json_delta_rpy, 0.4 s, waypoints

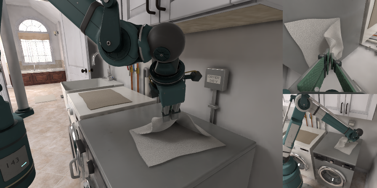R 846 77 974, 2 59 -81, -37 75 54, 4. Camera 872 -458 1200, -23 94 -26, 97 24 -1

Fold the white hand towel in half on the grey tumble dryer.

{"arm": {"position": {"x": -1.7, "y": -78.9, "z": -29.7}, "rotation": {"roll": -2.1, "pitch": -2.9, "yaw": -14.2}, "grip": 0.02}}
